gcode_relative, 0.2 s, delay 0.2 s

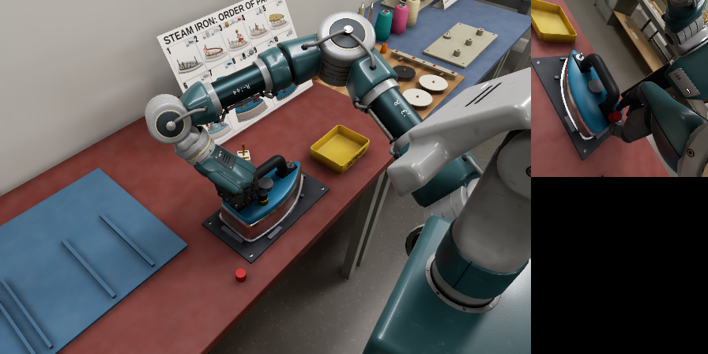R 444 -88 105, 0 0 -100, -92 -38 0, 15, tips 15 26 124, 15 68 126, 6 43 72, -10 40 64, -22 39 58. Base. Camera 113 308 707, 38 -57 -72, -83 -56 0

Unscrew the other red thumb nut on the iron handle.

G91 G1 X0.5 Y-0.2 Z-0.4 A0.0 B0.0 C-7.5 S14.7
